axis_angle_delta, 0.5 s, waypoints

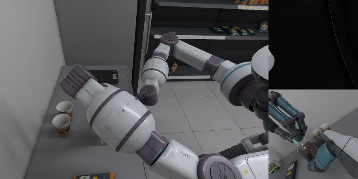R 816 -56 972, 46 78 -43, 86 -51 1, 60, tips 22 18 153, 30 98 154, 6 99 154. L 816 -48 1080, 1 -5 -100, 57 82 -3, 24, tips 22 -35 153, 30 -79 154, 5 -79 154. Camera 815 488 1618, -15 -77 -62, -99 13 7

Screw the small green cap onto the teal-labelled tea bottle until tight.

right position: 0.0 0.0 0.0; rotation: 0.58 0.32 0.75 0.2; gripper: 4.5; thumb: 0.0 1.5 -0.2; index: 0.0 -0.8 -0.1; middle: 0.0 -0.6 -0.1
left position: 0.0 0.1 -0.1; rotation: 0.81 0.45 0.39 0.4; gripper: 2.6; thumb: 0.0 0.1 0.0; index: 0.0 -0.1 0.0; middle: 0.0 -0.1 0.0
